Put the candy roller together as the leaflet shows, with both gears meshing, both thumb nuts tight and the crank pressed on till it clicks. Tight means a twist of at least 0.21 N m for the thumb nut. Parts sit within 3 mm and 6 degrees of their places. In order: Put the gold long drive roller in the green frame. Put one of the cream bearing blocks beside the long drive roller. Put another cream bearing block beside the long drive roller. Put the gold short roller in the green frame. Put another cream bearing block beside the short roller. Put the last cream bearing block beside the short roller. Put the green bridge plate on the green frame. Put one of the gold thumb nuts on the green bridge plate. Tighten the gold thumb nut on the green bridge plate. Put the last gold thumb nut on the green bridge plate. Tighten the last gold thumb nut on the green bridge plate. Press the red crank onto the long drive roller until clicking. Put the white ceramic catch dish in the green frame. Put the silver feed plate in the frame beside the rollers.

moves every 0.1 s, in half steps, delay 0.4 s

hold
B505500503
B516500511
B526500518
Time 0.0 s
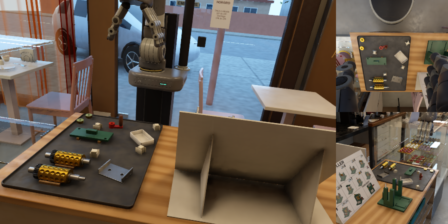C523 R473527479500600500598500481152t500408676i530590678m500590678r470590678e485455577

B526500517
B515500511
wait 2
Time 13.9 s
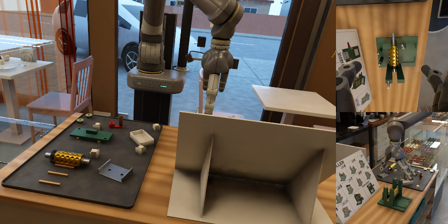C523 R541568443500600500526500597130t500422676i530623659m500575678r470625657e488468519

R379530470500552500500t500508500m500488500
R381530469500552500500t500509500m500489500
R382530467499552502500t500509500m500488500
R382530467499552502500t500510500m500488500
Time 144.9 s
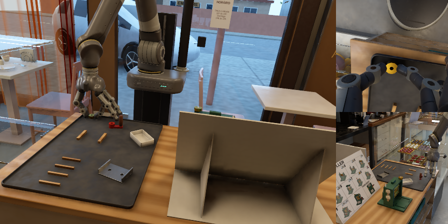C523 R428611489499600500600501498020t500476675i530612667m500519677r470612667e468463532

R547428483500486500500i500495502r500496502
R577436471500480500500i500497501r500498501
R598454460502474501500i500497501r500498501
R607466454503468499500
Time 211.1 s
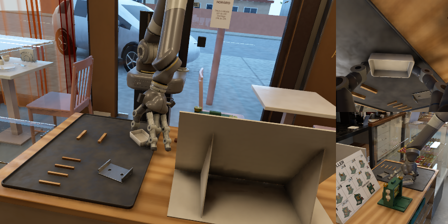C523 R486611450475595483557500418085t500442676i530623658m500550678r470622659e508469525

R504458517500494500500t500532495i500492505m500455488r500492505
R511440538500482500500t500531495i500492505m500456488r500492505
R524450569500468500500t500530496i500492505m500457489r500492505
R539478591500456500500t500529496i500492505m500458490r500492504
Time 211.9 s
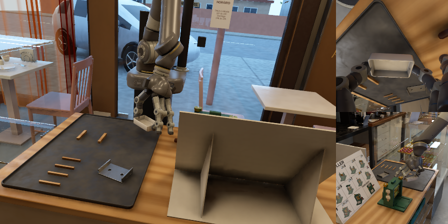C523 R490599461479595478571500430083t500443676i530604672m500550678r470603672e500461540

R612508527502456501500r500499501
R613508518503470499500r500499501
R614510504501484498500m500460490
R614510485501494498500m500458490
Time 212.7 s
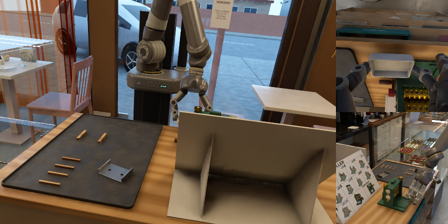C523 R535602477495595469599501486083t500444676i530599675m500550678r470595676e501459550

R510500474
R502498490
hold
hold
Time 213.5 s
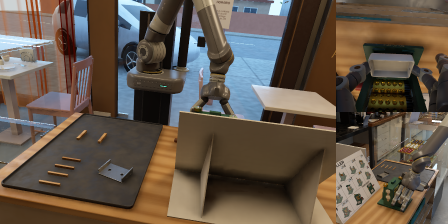C523 R551603463495595470599500486083t500444676i530599675m500550678r470595676e516465540

hold
hold
R500500500
hold
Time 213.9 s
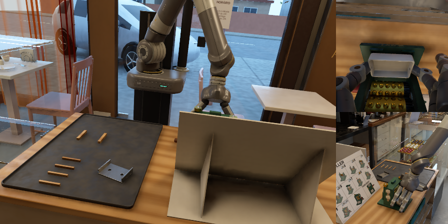C523 R552606461495595470599500486083t500444676i530599675m500550678r470595676e517466538

R500502500
R498504499
R498508499
R500508500
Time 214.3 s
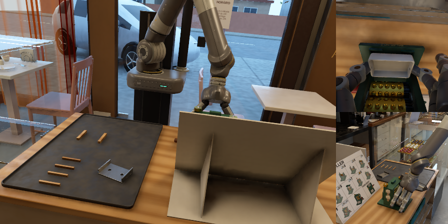C523 R552606461495595470599500486083t500444676i530599675m500550678r470595676e518467537

R500508500
R500508500
R500506500
R500500500
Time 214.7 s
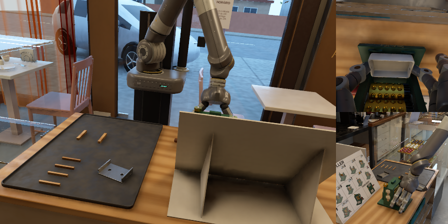C523 R552607461495595470599500486083t500444676i530599675m500550678r470595676e518467537

hold
hold
hold
R500500500
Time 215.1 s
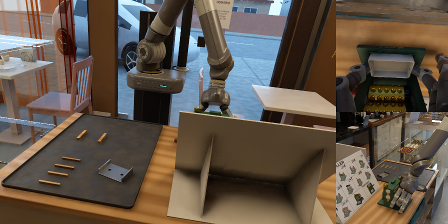C523 R552608461496595469599500486083t500444676i530599675m500550678r470595676e519468536

hold
Rt500526497m500462492
Rt500509500m500487499
Rt500499500m500501500
Rt500498500m500502500
R500496500t500497500m500503500
R500484500
R500464500
R500432500500502500500m500501500
R501402498502504501500t500497500i500510494m500508500r500512494
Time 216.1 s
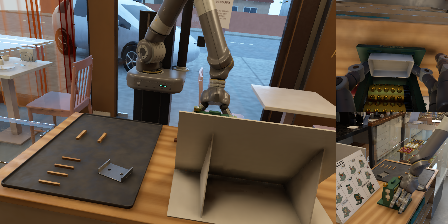C523 R552608461496595470599500486087t500441676i530599675m500552678r470595676e519468536

R501386498t500496500i500518489m500509500r500520489
R497382497504504501500t500497500i500518487m500507500r500520488
R483386487504506500500t500500499i500512491r500516489
R466400472504508500500i500510492r500511491
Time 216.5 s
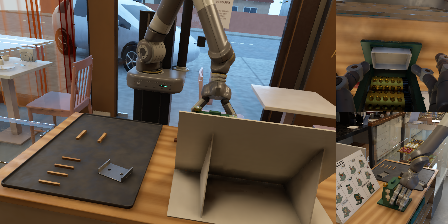C523 R552600461496595469599500485091t500440676i530599675m500553678r470595676e514465540

R437438451506508500500t500501500r500508494
R414478434506510500500t500499500
R402506425506510500500i500501499
R402516425504508500500r500501499
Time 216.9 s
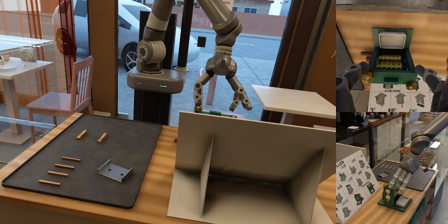C523 R551574460495596471598500483102t500437676i530617663m500562678r470616664e502459548

R402518425504508500500
R403518428504510500500i500501499
R402518430504510500500e506520445
R401516429503508499500
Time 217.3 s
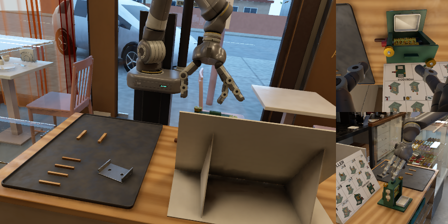C523 R533567447494597476597500476102t500436676i530624658m500562678r470624658e499459545

R401518429503508499500
R401520429503508499500
R401518429503508499500
R402522430503508497500
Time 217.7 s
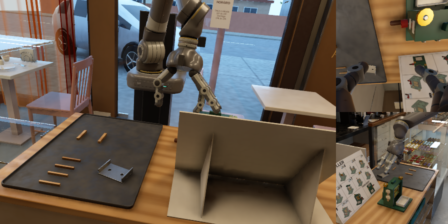C523 R512571431493598481595501470102t500436676i530625657m500562678r470625657e500463533

R409542434503506499500
R424564446503506499500
R453584465
R478594483498504499500e499540457
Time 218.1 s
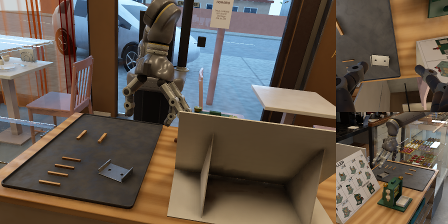C523 R490575415493599484593501464102t500436676i530625657m500562678r470625657e497470517

R495576496
R502548501
R504520501
R502506501500500500500
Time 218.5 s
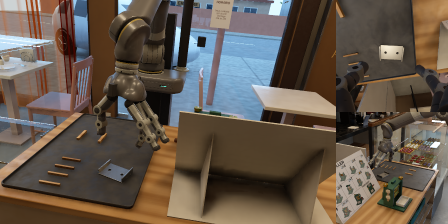C523 R473589403494599488592501460102t500436676i530625657m500562678r470625657e492482501

hold
hold
R502508501m500499500
R502520501498498499500t500505500i500498502m500491500r500498502
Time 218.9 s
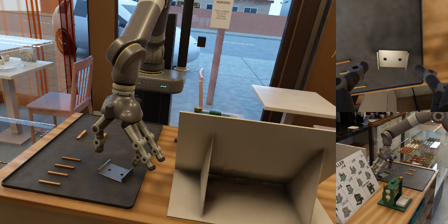C523 R472600402494599487591500459102t500436676i530625657m500562678r470625657e492486497

R501534503t500502500i500499500m500497500r500501500
R500540504500498500500t500508500i500498502m500489500r500497502
R501536503t500501500i500501499m500502500r500500499
R502526501t500499500i500504496m500503500r500501499
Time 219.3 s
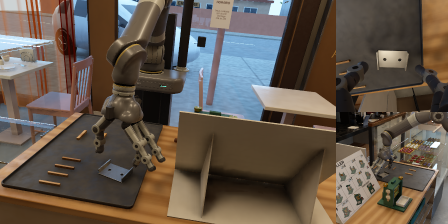C523 R473601402494599488591500459102t500436676i530625657m500562678r470625657e492486497

R500512500i500503497
Ri500503497
Rr500504496
hold
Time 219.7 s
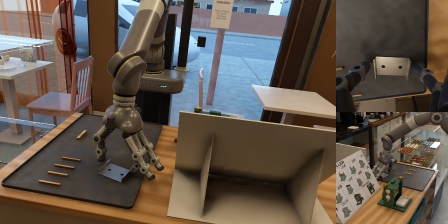C523 R473609403494599487592500460089t500441676i530622660m500554678r470620661e492489494

Rt500505500i500503498m500496500r500502498
R498500499t500512500m500488500
R496500499m500488500
Rt500509500m500495500
Rt500503500m500492500
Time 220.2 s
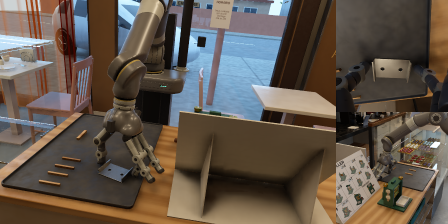C523 R473611403494599487592500460096t500439676i530622659m500558678r470622660e492489494

R500500500t500515499i500495505m500473496r500500499
Rt500527495i500493506m500456488r500496503
Rt500532493i500493506m500452485r500493505
R500496500t500534493i500490508m500451485r500494505
R500482500t500532493i500494505m500452486r500496503
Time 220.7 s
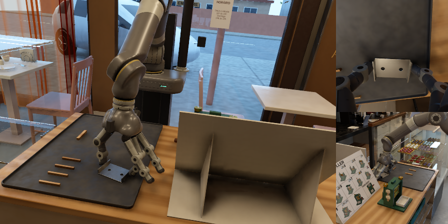C523 R473611402494599487592500460081t500447676i530624657m500551678r470621660e492490494

R502462501500504500500t500530494i500495503m500454487
R512434509500528500500t500529495i500497502m500456488r500498501
R526412522500556500500t500528495i500496502m500457489
R543424539500574500500i500495503m500458489
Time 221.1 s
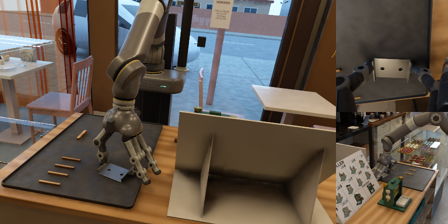C523 R473611402494599487592500460077t500448676i530614666m500548678r470611669e492490494

R555450548500584500500t500527495r500496502e570478541
R561476548502586501500i500495503m500459489r500495503
R566488542502586501500i500496502r500495503
R565496533502586501500r500495503
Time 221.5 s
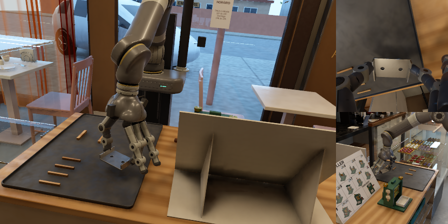C523 R474600404493599488584500446077t500448676i530609669m500549678r470608670e496484499

R566496524502584501500i500498501
R568498519502584501500i500497501r500498501
R567498514500584500500e556532499
R567498510500584500500e553534496
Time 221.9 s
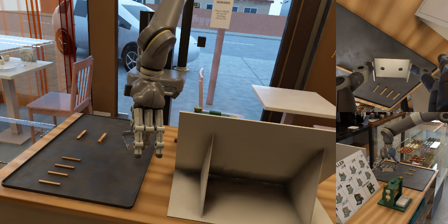C523 R488590415487599495528499404077t500448676i530602673m500549678r470604672e510481507

R567496508500584500500i500496501m500459490r500499500e544534495
R568496506500584500500e542532496
R572498508501584498500e539532498
R581498507501584498500r500497501
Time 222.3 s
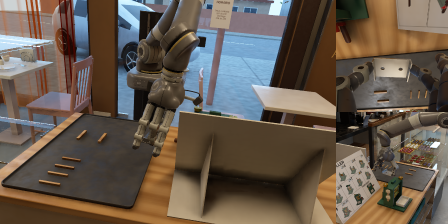C523 R503590420487599505463499407077t500448676i530598675m500549678r470600674e523486508

R585496506500582500500
R592496506500578500500r500496501
R593498507501568498500
R575498505501542498500
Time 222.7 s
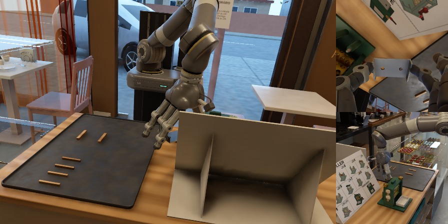C523 R519589421493599512414499450077t500448676i530594676m500549678r470599674e533493508

R546498502500516500500t500529494m500455487
R519498501t500532493m500451485
R504498500t500533493m500450485
R500498500m500450484
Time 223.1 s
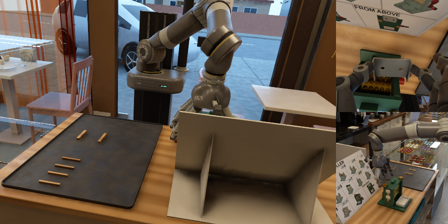C523 R539589423501599514400500507077t500449676i530594676m500549678r470595676e542500510

hold
hold
R500500504
R501504509
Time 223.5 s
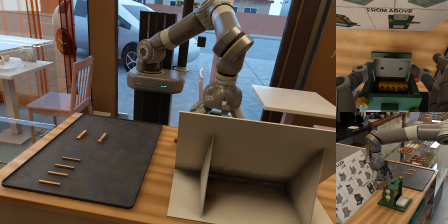C523 R546589423501599514401499515077t500449676i530594676m500549678r470594676e544502511

R502504511500498500500
R500502511
R500502511
R501504509
R501504509
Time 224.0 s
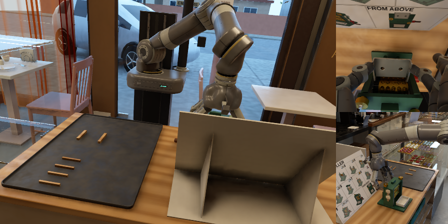C523 R546589424502599514401500514077t500449676i530594676m500549678r470594676e544501511

R502506507
R500506504
R499508504
R499508502e508508501
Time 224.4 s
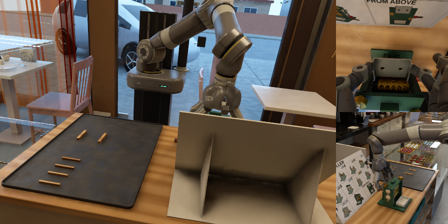C523 R546590426501599514401500514077t500449676i530594676m500549678r470594676e545500513

R500508500
R500510500
R500510500
R500510500
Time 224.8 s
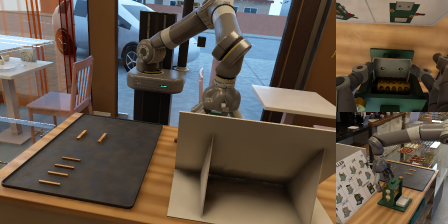C523 R546592427501599514401500514077t500449676i530594676m500549678r470594676e546500514

R500506500
R499504502
R500498500
hold
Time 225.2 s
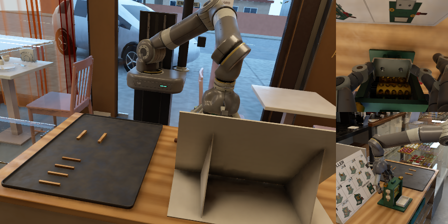C523 R546594427501599514401499514077t500449676i530594676m500549678r470594676e547502514

hold
hold
hold
hold
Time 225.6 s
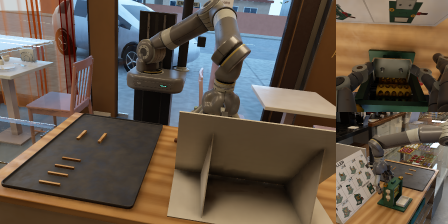C523 R546595427501599514401499514077t500449676i530594676m500549678r470594676e547502514

R499500502t500517498m500473496
Rt500501500m500499500
Rt500499500m500501500
R500498500t500498500m500502500
R499488497t500498500m500501500
R498472495t500498500i500502499m500502500r500502499
R497444490
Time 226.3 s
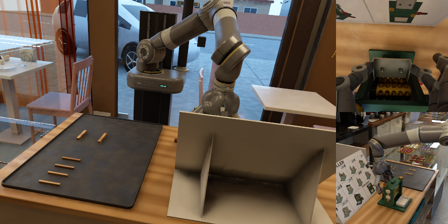C523 R546595427501599514401499514080t500447676i530594676m500550678r470594676e547502514

R497418490t500496500i500512494m500507500r500512494
R498400495t500495500i500519489r500519489
R499394504i500517490r500517490
R503392516494500500500t500498500i500513491r500513491
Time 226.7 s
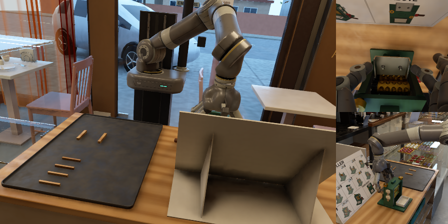C523 R546590427501599514401500514084t500445676i530595676m500552678r470595675e546501514

R504396529487500501500i500509493r500509493e493446559
R508410548485500501500t500499500i500508495r500508495e500446581
R511428557487498501500
R508452548490500503500i500504497r500504497
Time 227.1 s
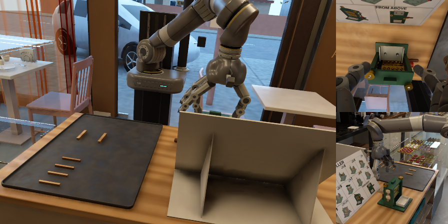C523 R546568426501599512401500514094t500441676i530613666m500558678r470613666e541494515

R504474529495500502500t500499499i500502498r500502498
R502492511r500502498
Ri500504496
R499500502
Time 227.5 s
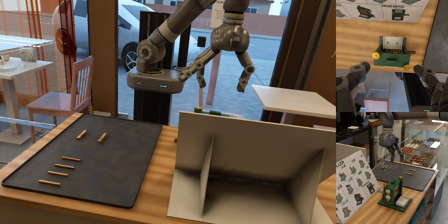C523 R548550436501600501401501513096t500440676i530623659m500559678r470623659e539481532

hold
hold
hold
hold
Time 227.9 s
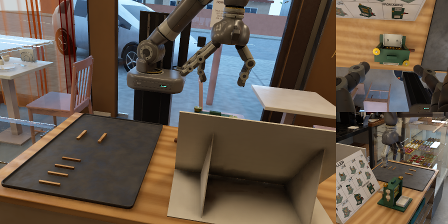C523 R548548439500600499401501513096t500439676i530622659m500559678r470624657e538478538

hold
hold
hold
hold
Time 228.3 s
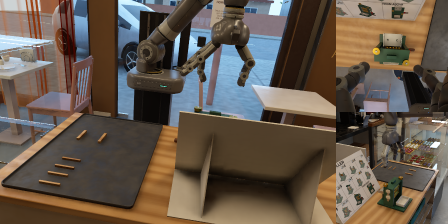C523 R548548439500600500401500513097t500439676i530622659m500559678r470624657e538478538

hold
hold
hold
hold
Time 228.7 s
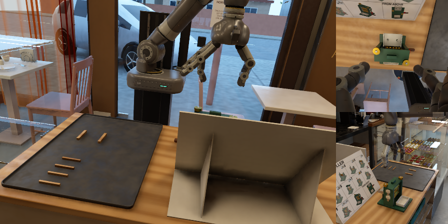C523 R548548439500600500401500513097t500439676i530622659m500559678r470624657e538478538

done
